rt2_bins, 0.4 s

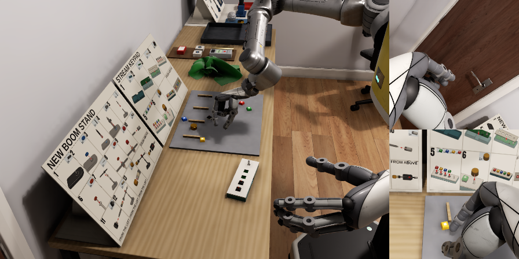R 576 -129 91, 22 36 -91, 86 -52 0, 9, tips 16 32 134, 17 68 136, 7 47 80, -11 44 71. L 439 466 388, 84 -51 -20, -50 -86 10, 104, tips 9 10 133, 25 -112 135, 6 -113 135, -11 -113 131. Base. Camera 558 898 794, 9 -81 -58, -100 -8 -3

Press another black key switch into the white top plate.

0 149 58 122 127 128 113 232 128 128 128 128 128 128 128 128 128 128 128 128 128 128 128 128 128 128 0 128 128 128 128 128 128 128 128 128 128 128 128 128 128 128
